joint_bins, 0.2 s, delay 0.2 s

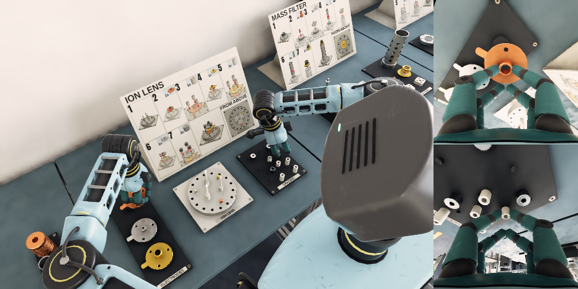R joints 75 46 -93 91 -104 96 -98, 457 -280 31, -20 -28 -94, 82 -58 0, 8, tips 19 -12 130, 19 12 130, -19 6 128, -19 -6 128. L joints 79 35 -86 77 -98 85 -7, 555 193 75, 0 0 -100, 67 -75 0, 17, tips 19 17 131, 19 -17 131, -19 -9 129, -19 9 129. Torso joints 732. Base. Camera 11 264 892, 54 -34 -77, -57 -82 -4

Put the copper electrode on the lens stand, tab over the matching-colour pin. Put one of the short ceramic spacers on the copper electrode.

129 128 128 129 129 129 128 0 128 128 128 128 128 128 128 128 128 128 128 128 137 111 128 131 135 134 218 4 128 127 127 128 129 127 128 130 127 128 126 127 126 128 128 128
